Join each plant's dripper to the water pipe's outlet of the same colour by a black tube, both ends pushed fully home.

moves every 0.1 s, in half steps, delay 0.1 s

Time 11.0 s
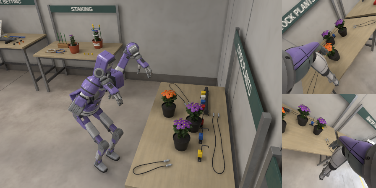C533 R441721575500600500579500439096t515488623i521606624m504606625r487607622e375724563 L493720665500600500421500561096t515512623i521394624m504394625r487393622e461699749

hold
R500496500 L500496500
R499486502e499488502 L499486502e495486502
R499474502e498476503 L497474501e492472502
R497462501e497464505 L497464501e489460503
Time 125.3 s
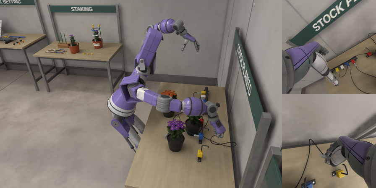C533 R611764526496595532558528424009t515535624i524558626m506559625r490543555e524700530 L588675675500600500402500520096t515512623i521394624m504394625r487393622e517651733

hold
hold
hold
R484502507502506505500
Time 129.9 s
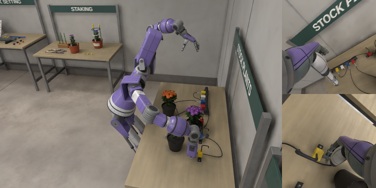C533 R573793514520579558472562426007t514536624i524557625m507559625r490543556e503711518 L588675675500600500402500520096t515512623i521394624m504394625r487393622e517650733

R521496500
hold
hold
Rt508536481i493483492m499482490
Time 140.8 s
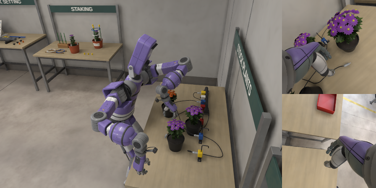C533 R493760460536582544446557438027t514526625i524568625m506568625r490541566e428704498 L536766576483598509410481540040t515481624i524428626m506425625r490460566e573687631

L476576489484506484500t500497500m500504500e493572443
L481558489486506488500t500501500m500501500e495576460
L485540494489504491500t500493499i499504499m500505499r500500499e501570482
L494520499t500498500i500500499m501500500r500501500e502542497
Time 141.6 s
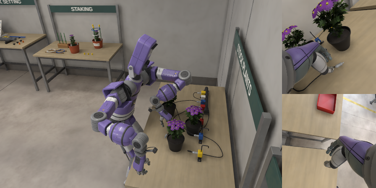C533 R493760460536582544446557438027t514526625i524568625m506568625r490541566e428704498 L531785573495600496411498546025t515473624i523433625m506432625r490460566e572706619

L503520490e502528501
L507540483e502558505
L508556482498500499500r500500499e501578510
L508562486e497576510
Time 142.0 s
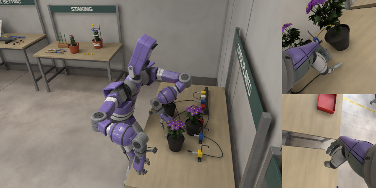C533 R493760460536582544446557438027t514526625i524568625m506568625r490541566e428704498 L532790571495600496411497546027t515474624i523432626m506432625r490460567e572712619

L505556491e496566511
L503544495e495554513
L501530498e496538511
L502520501
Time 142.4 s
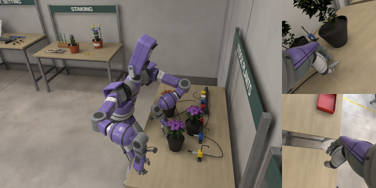C533 R493760460536582544446557438027t514526625i524568625m506568625r490541566e428704498 L533802569496600496411498546027t515474624i523432626m506432625r490460566e571728622

hold
hold
hold
L496504503t500496500i500505500m500503501
L494504503
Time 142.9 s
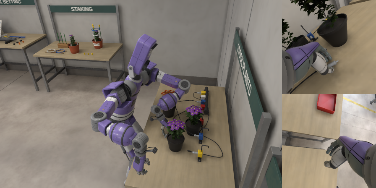C533 R493760460536582544446557438027t514526625i524568625m506568625r490541566e428704498 L533803569496600495411499546026t515473624i524433626m506433625r490460566e571729622

Li500506500m500504501
L495506502t500497501i500506500m500504501
Lt500497500i500506500m500504500
Lt500496500i500506500m500505500
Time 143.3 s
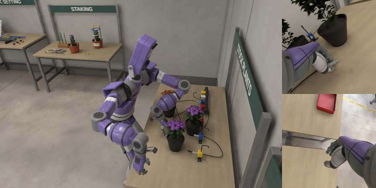C533 R493760460536582544446557438027t514526625i524568625m506568625r490541566e428704498 L532803569497600495411499546017t515470625i524440626m506436625r490460566e571729622

Lt500495500i500506500
Lt500501500i500501499m500504500
Lt500501500i500501499m500505500
Lt500498499i500503499m501500500
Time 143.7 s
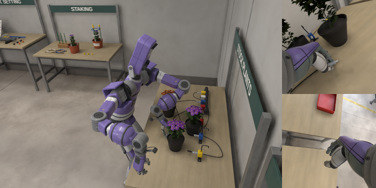C533 R493760460536582544446557438027t514526625i524568625m506568625r490541566e428704498 L532803569497600495411499546012t515469625i524442626m506442625r490460566e571729622

Lt501490498i499506499m500500499
Lt501484496i499509498m500502499r500500497
Lt501481494i498510496m499506497
L496502503i498510496r500500497
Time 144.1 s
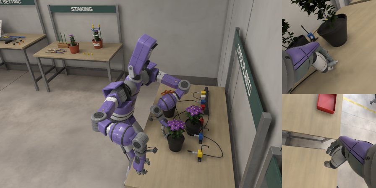C533 R493760460536582544446557438027t514526625i524568625m506568625r490541566e428704498 L532802569497600495411499545009t515466624i524443626m506440625r490460564e571729622

L496488503t503484495m500508497r500500497
L500468504m500508497
L502446505501494503500r500500497e510466503
L503434511504488505500
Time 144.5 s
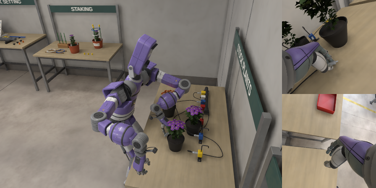C533 R493760460536582544446557438027t514526625i524568625m506568625r490541566e428704498 L532796570495600495410498544009t515466624i524444626m506441625r490460560e572726623

L504438514507478508500r500499497
L506448517508472514500
L506452517509468517500e508474511
L507456520509466517500r500499498e508456507
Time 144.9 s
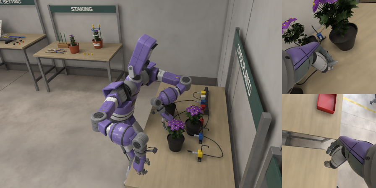C533 R493760460536582544446557438027t514526625i524568625m506568625r490541566e428704498 L533784573487599499404488526009t515466624i524444626m506441625r490459557e574720625

L507460520507466516500e509462512
L509464521505466516500e511478522
L513468521505466516500e511480529
L516474525505466516500e512466532
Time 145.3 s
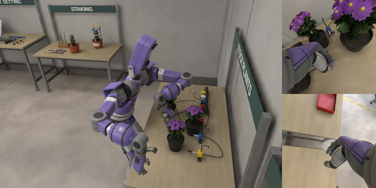C533 R493760460536582544446557438027t514526625i524568625m506568625r490541566e428704498 L534776578476597498403476501009t515466624i524444626m506441625r490458556e576714629

L521480528502466517500e514472545
L526486531500466516500e514492556
L532490532498466515500t504483495r500499500e514500565
L536496534497466514500
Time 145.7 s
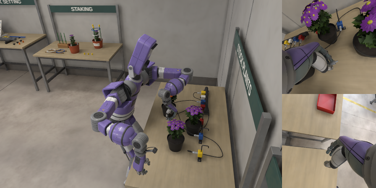C533 R493760460536582544446557438027t514526625i524568625m506568625r490541566e428704498 L539772584466593490409464477009t515466625i524444626m506441625r490458556e579711641

L542502540497464514500
L547506543496466511500
L553514548494464510500
L554518551494464510500
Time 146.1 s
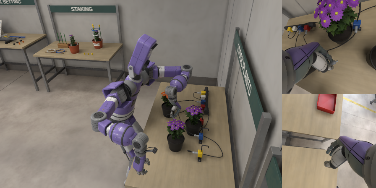C533 R493760460536582544446557438027t514526625i524568625m506568625r490541566e428704498 L547773591462590479420456459009t515466625i524444626m506441625r490457556e580712654

L557518550492464509500
L560518545492466509500
L560520541492466509500
L558520535491464508500
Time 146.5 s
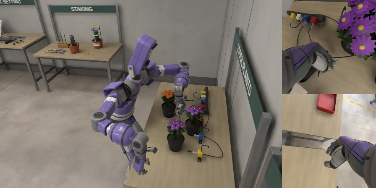C533 R493760460536582544446557438027t514526625i524568625m506568625r490541566e428704498 L560777600462585464437448442009t516466625i524444626m506441625r490457556e577715674

L558520528491464508500
L555520520491464508500
L552520513491464508500
L550522510491466508500
